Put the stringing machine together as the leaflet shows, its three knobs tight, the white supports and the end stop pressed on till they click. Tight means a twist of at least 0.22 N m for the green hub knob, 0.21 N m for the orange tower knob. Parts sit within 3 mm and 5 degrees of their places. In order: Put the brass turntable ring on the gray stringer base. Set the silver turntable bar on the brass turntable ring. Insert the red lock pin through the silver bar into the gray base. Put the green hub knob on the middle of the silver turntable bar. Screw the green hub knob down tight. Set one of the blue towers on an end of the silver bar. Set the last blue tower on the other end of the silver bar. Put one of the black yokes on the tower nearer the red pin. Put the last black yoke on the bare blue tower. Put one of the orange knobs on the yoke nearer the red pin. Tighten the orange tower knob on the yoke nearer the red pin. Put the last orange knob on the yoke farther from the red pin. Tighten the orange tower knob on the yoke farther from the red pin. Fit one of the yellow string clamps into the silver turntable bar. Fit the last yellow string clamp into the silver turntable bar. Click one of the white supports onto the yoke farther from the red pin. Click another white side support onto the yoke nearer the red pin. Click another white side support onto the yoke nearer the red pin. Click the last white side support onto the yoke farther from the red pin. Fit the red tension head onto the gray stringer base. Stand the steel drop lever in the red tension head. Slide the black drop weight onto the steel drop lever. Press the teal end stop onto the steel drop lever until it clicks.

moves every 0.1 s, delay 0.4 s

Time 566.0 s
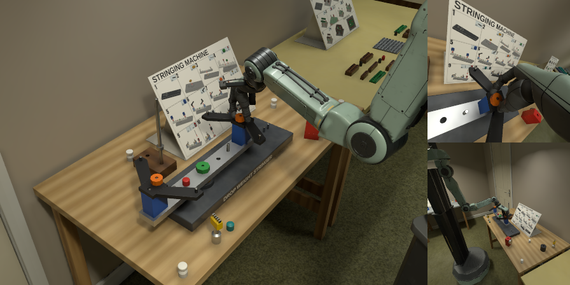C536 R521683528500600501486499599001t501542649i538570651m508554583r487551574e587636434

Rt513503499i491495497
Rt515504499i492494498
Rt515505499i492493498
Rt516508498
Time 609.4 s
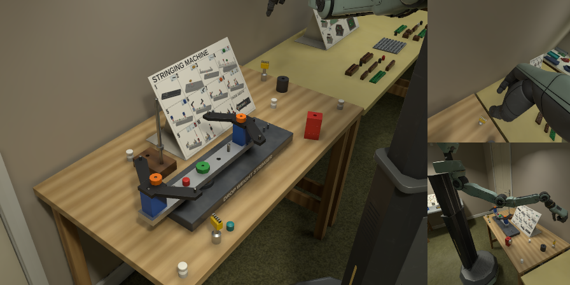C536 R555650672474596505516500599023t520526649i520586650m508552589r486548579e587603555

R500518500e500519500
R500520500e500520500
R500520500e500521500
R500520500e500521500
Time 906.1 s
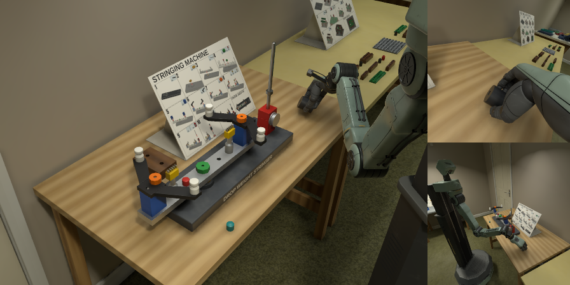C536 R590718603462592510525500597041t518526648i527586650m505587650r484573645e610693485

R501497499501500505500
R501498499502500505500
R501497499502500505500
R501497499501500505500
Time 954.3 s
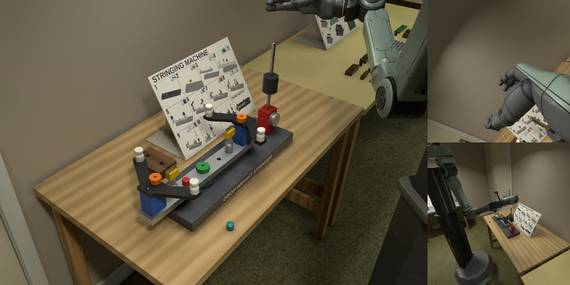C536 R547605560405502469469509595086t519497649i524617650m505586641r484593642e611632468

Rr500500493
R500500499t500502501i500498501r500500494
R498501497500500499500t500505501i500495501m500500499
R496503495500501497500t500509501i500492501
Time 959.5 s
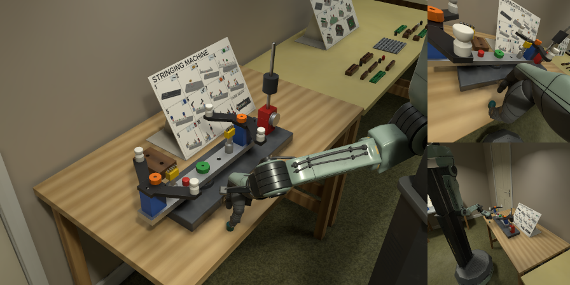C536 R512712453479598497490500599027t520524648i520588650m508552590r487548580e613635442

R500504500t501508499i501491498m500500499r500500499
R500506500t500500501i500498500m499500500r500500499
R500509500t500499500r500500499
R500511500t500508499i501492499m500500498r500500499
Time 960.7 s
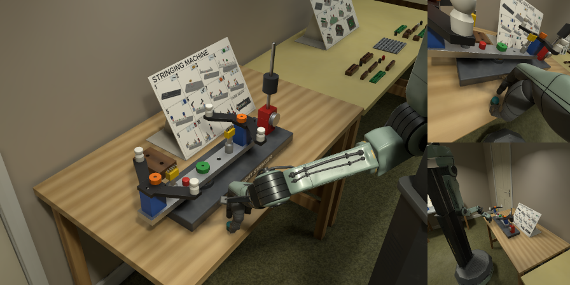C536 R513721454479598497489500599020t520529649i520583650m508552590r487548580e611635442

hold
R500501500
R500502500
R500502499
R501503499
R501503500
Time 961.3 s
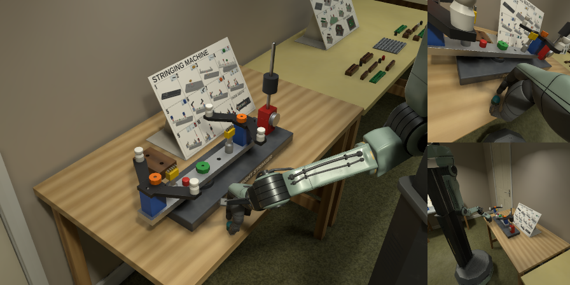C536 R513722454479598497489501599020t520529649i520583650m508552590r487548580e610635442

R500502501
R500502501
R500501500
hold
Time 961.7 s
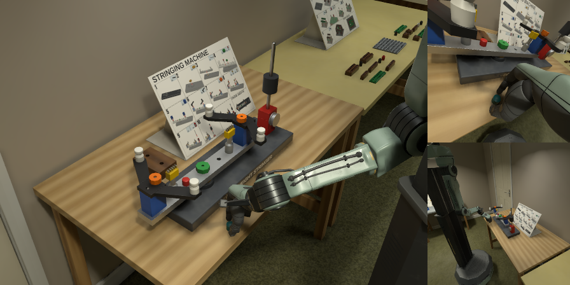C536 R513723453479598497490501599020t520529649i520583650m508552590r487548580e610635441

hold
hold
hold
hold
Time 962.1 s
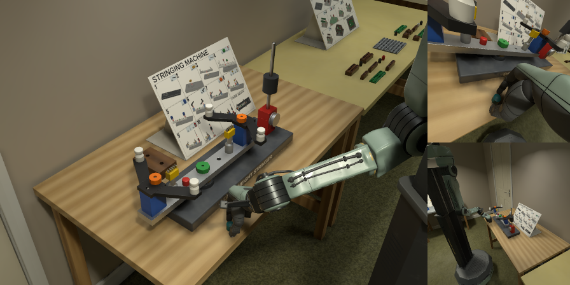C536 R513724453479598497489501599020t520529649i520583650m508552590r487548580e610635441

R500501501
hold
R499501500
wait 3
Rt500504500i500497500
Rt500505500i500495500
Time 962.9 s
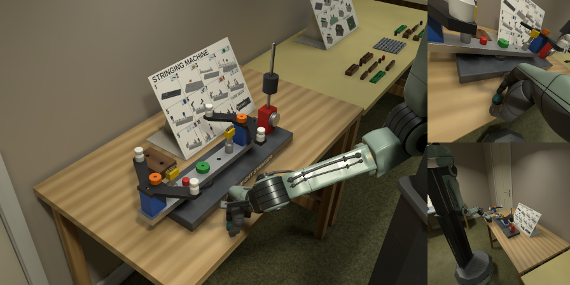C536 R513724454479598497489501599020t520529649i520583650m508552590r487548580e610635441

Rt500505500
Rt500505500i501495500
Rt500504500i501495500
Rt499504500i500495500
Rt500505500i500495500
Rt500501500i500499500
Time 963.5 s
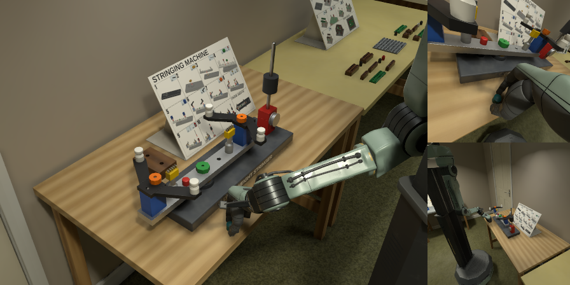C536 R513724454479598497489501599014t520533649i520580650m508552590r487548580e609635441

Rt501510497i502490497m500500498r500500498
Rt502519493i503481493m500500496r500500496
Rt502526490i504475490
Rm500500496r500500496
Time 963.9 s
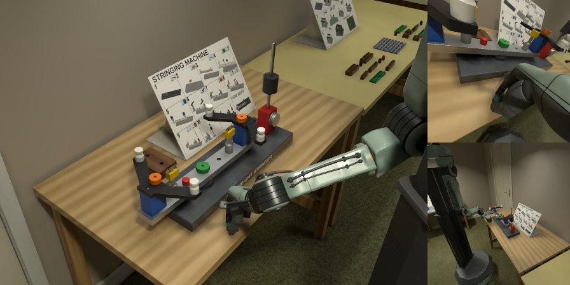C536 R512724454479598497489501599007t520537649i521575651m508552590r487548580e609635441

Ri504475490m500500496r500500497
Rt503517495i503481494m500500496r500500497
Rt502509498i502489497m500500496r500501497
Rm500500496r500501497
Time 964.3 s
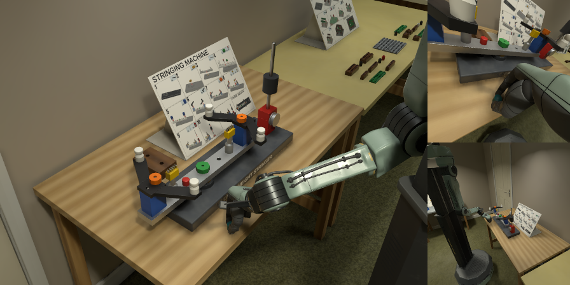C536 R513724454479598497489501599004t519539648i521573650m508552586r487548576e609635441

Rm500500496r500501497
Rt502511497m500500497r500501497
Rm500501497
hold
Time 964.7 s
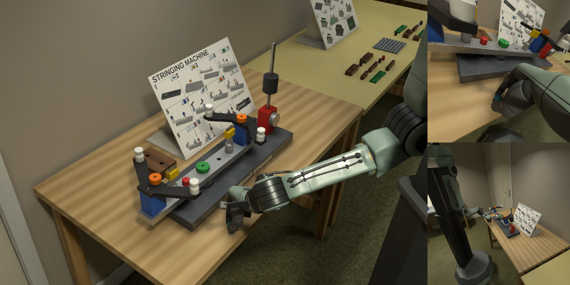C536 R513724454479598497489501599005t519538648i521573650m508553581r487549572e609635441

Rm500501499r500501499
hold
hold
hold
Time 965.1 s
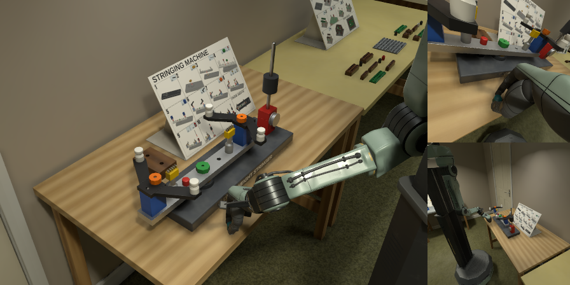C536 R513724454479598497489501599006t520538648i521573650m508553576r487550568e609635441

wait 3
R500497500
R500494500
R501489500
R502484500
R502478502
R502475505t502514496i502486495
R501473509500501500500t502512497i502487496
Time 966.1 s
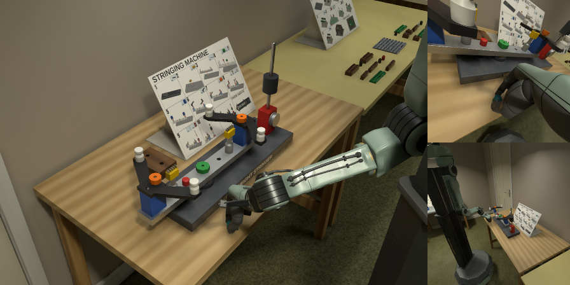C536 R512723454479598497489501599006t520538648i521573650m508554576r487551567e610635441

R502473512t502515496i502485495
R502473515501502500500t502518494i502483494
R502474517501503500500t503521493i503481493
R502475517t503523492i504478492
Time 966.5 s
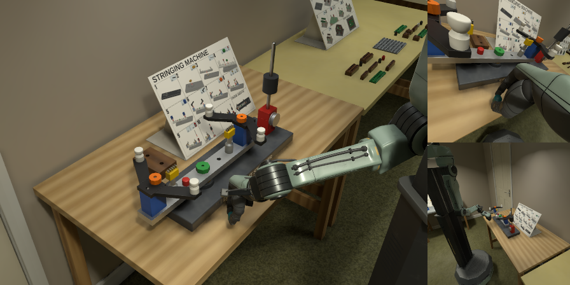C536 R513712455479598497490501599006t520538648i522573650m508554576r487551567e615635442

R503475517500502500500t503525491i504476490
R503475517501503500500
R503474517
R503475518501502500500
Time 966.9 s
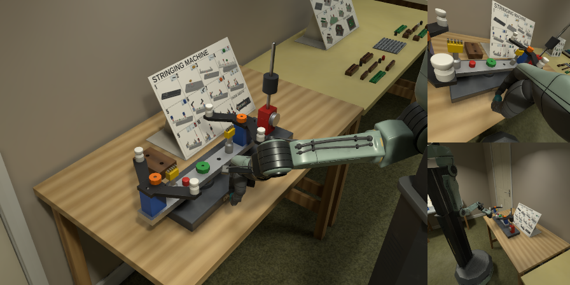C536 R514702461479598498492500600005t520539648i521573650m508554576r487551567e617635442

R503476519
R504476519500502501500
R505476520
R506476519t503522493i504479492
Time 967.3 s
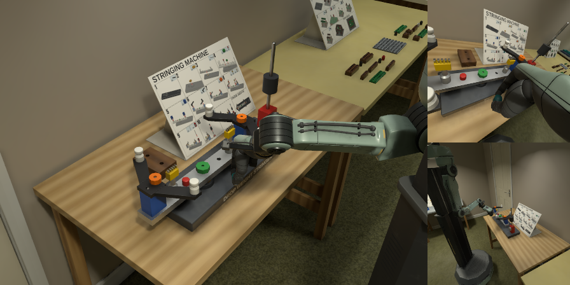C536 R515690468479598499495500600004t520539648i521572649m508554576r487551567e619635442

R507475518t503519494i503481493r500501500
R508476518t503517495i503484495
R508477518501501501500t502514496i502486496
R509477519t502513496i502488496
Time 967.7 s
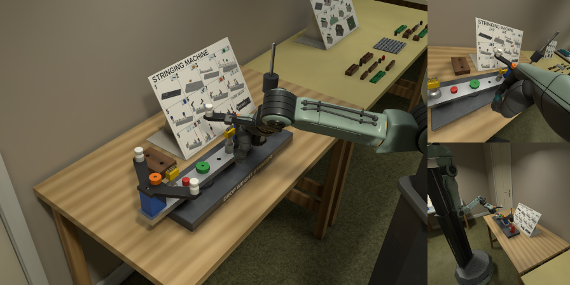C536 R517680477478597499498500600004t520539648i521572649m508554576r487551567e620635441

R509477520t501510497i501489496
R508476520500500501500
R506476519
R506476518i502489497
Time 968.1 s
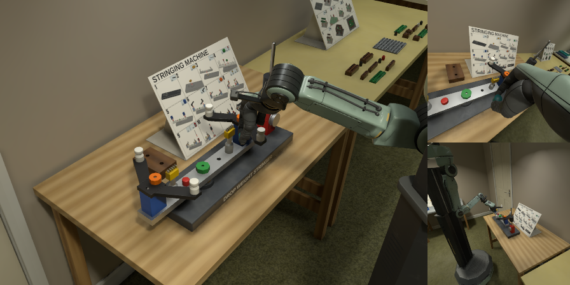C536 R520669485477597499498500600005t520539648i522573650m508554576r487552567e621635440

R507476518501501500500
R507476519
R508477520
R508477520500500501500
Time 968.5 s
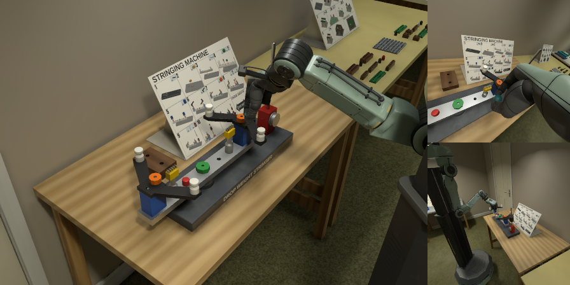C536 R524658494476597499498500600005t520539648i521573649m508554576r487552567e619635439

R508477519
R508476519
R507476519501501500500
R508478519
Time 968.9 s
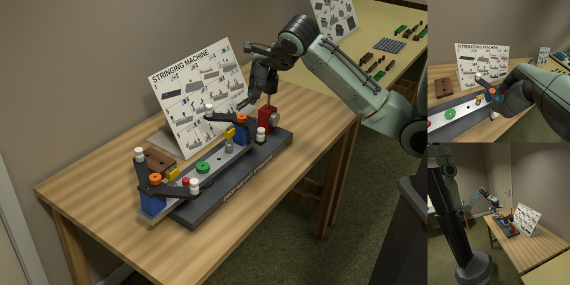C536 R527648502475597500499500600005t520539648i522573650m508554576r487552567e614635440

R509481521500499500500
R510485523500498500500
R512489525500498500500t502513497i502486496
R513493527500497499500t502516496i502484495
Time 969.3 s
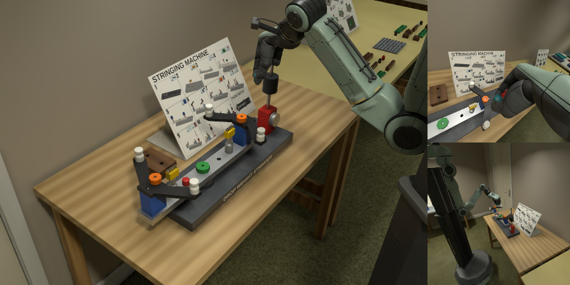C536 R530637511474597500499500600005t520539648i522573650m508554576r487552567e608635443

R514496528501496499500t502518494i502482493
R514498528501496499500t502521493i503479492
R513499528500496499500t503523492i504477491
R513499528500496499500t503524491i504476490
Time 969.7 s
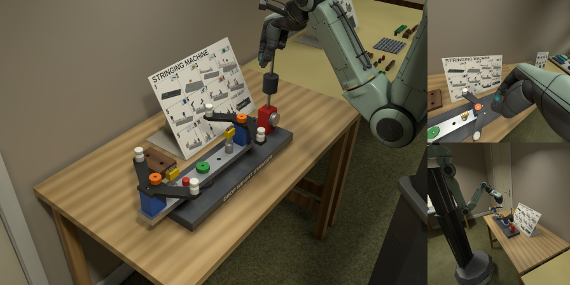C536 R535630521474596499496500600005t520539648i522573650m508554576r487552567e602635449

R513499528501496499500
R513498528501496499500
R513499528501496499500
R513499528501496498500
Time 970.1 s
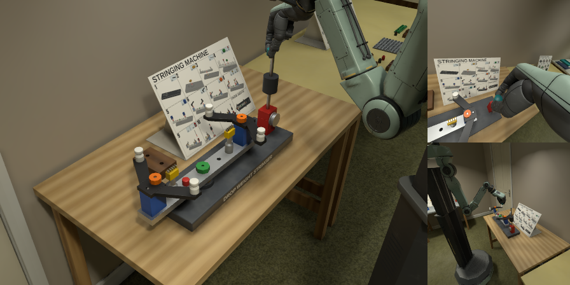C536 R541629533475597497490500599004t520539648i521572650m508554576r487552567e600634455

R513499526500496498500
R511499522500497499500
R509499518501498500500
R506499512501498500500
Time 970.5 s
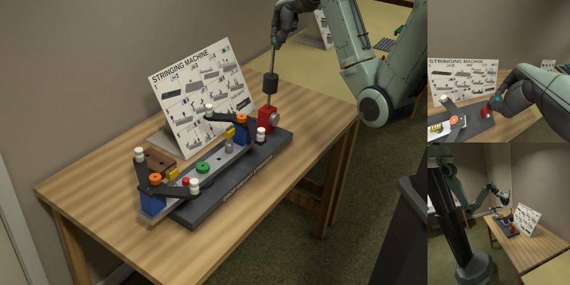C536 R546629545477597496483500599004t520540648i521572649m508554576r487552567e599632463

R504498507
Rt502521493i504479492
Rt501513496i502486495m500500499r500500499
Rt501509498i502490497
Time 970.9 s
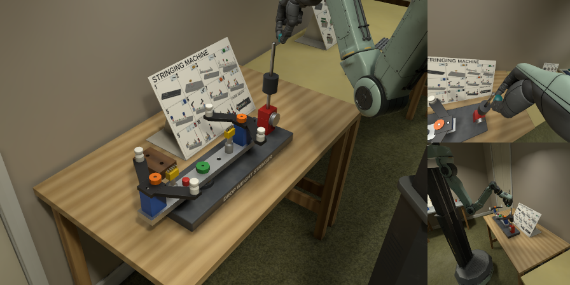C536 R551629556479598495478501598004t520540648i521572649m508554576r487552567e599630470

hold
R500500500
Ri501490497m500500501r500500501
hold
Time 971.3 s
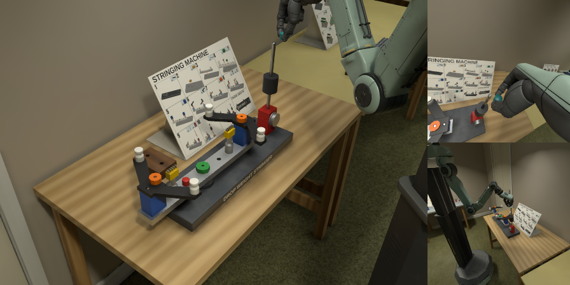C536 R552628557479598495477500597004t520540648i521572650m508554575r487552567e599630472

hold
R499500500
R497501501
R496501502500500501500
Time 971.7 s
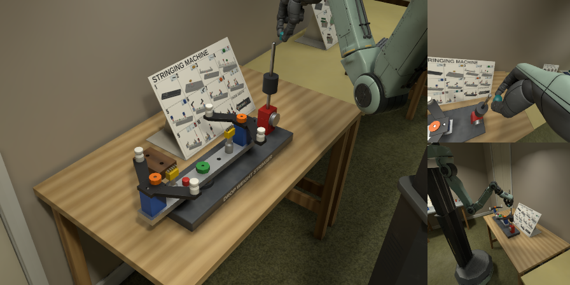C536 R552628557479598495477500597005t520538649i522572650m508554575r487552567e599630472

R495501503
R494501503500500502500
R494501503
R494502503500500502500
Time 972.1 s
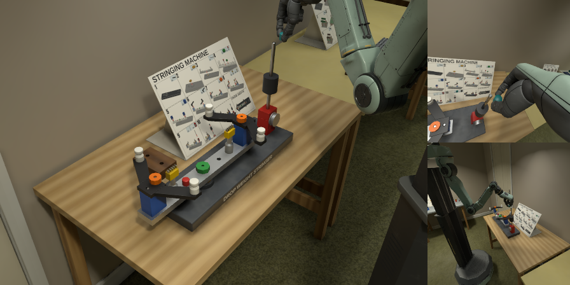C536 R551629558479598495477500597005t520538649i521572650m508554576r487552567e599630472

R494502503
R495503502500500501500
R496503502
R497503501
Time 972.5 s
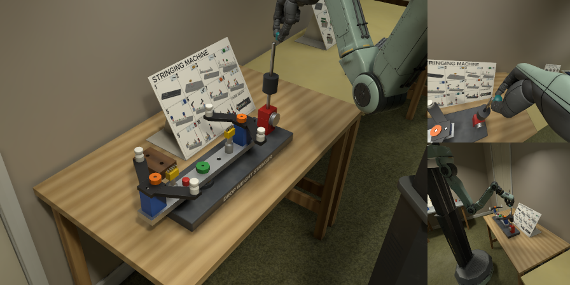C536 R549629559477597495477500597005t520538649i521572650m508554576r487552567e598630472

R499502501
R500502501
hold
hold
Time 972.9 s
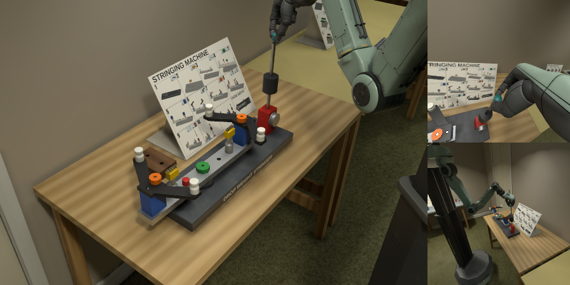C536 R547630560475597494477500597005t520538649i521572650m508554576r487552567e598630472

hold
hold
R499500499
R499501499
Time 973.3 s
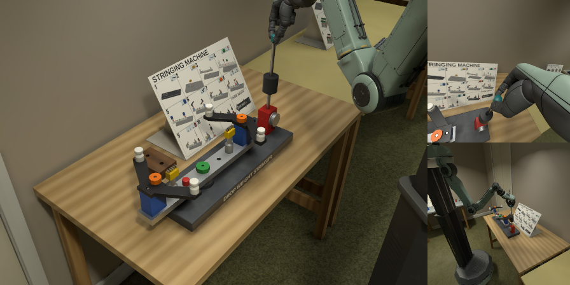C536 R546631560475597495477500597005t520538649i521572650m508554576r487552567e598630472

hold
R500501500
R500502500
hold
R500501499
R500501499
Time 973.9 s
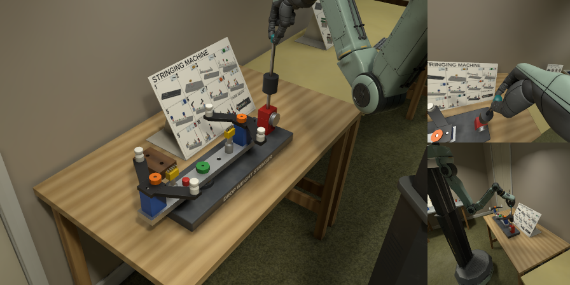C536 R546631560475597495477499597005t520538649i521572650m508554576r487552567e598630472

R500502500
hold
R500501500
R500501500
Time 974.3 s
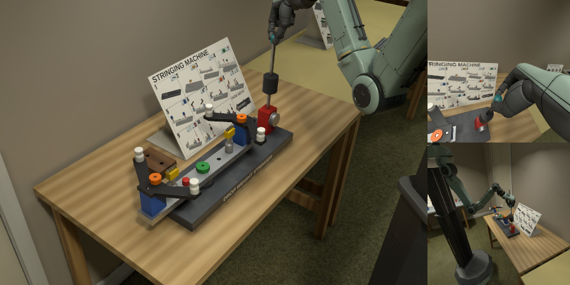C536 R546632560475597495477500597005t520538649i521572650m508554576r487552567e598630471

R500502500
hold
R500501500
R500501500
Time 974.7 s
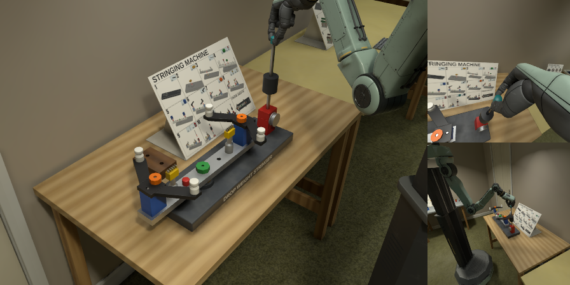C536 R546633560475597495477500597005t520538649i521572650m508554576r487552567e598630471

R500501500
R500501500
R500502500
R500502500
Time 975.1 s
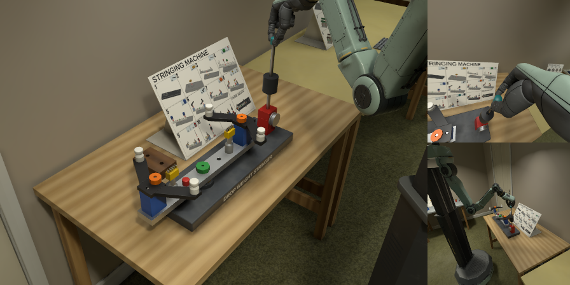C536 R546633560475597495477499597005t520538649i521572650m508554576r487552567e598630471

hold
R500501500
R500502500
hold
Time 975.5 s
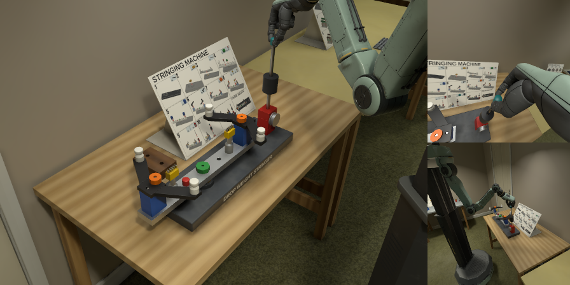C536 R546634560475597495477499597005t520538649i521572650m508554576r487552567e598630471

R501501500
R501501500
R500502500
hold
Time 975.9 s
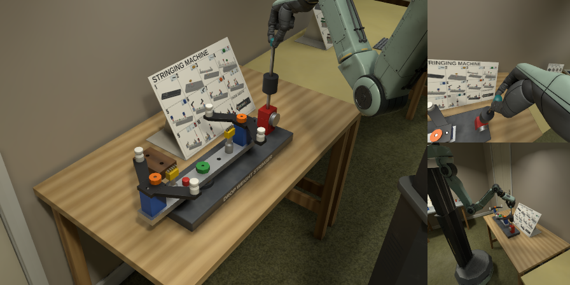C536 R546635560475597495477499597005t520538649i521572650m508554576r487552567e599630470

R500501500
R500502500
hold
Rt502514496i502488496
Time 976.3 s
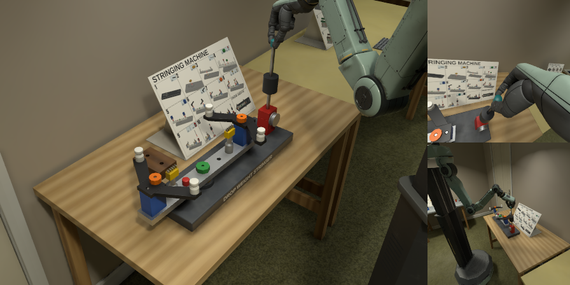C536 R546635560475597495477500597005t520538649i521572650m508554576r487552567e599631470

Rt502516495i502485495
Rt503519494i503482494
Rt503523492i504478492
Rt503526490i504475490
hold
Ri505475490
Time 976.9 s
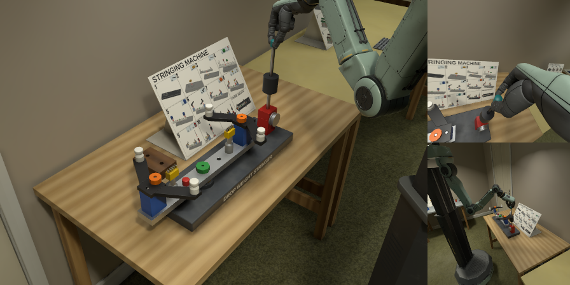C536 R546635560475597495477499597004t520539648i521572650m508554576r487552567e599631470

hold
R500502500
Rt504521493i500477491
R499502501t506522492i499475489
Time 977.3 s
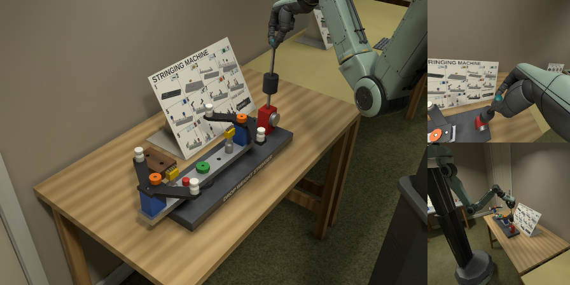C536 R546635560475597495477499597003t520540648i521572649m508554576r487552567e599631470

Rt507524492i499474489
Rt508524491
R500503500i505475490
R500504500
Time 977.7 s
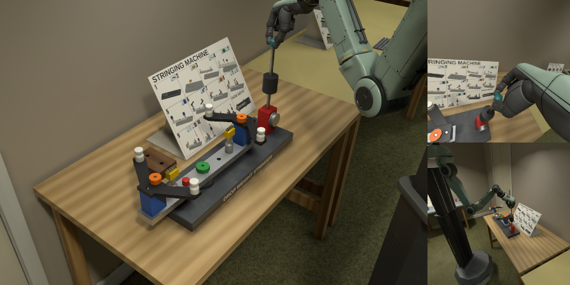C536 R546636560475597495477499597002t518542647i526571650m508554576r487552567e599631470

hold
R500504500
hold
R500505500
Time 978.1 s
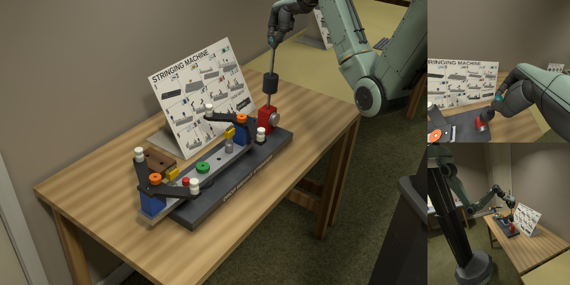C536 R546636560475597495477499597003t522541648i524571650m508554576r487552567e599631470

hold
R500505499
R499505500t503524491i500474489
R499506500
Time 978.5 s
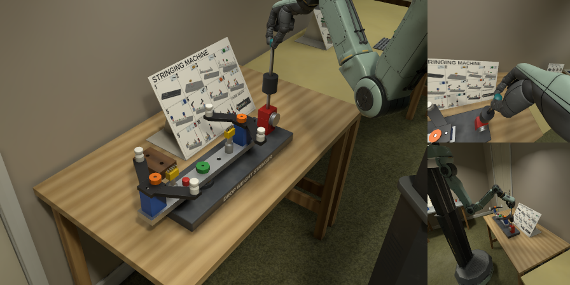C536 R546636560475597495477499597002t522541648i526571650m508554576r487552567e599631469

hold
R500505500
Rt500518493i498485493
Rt500518493
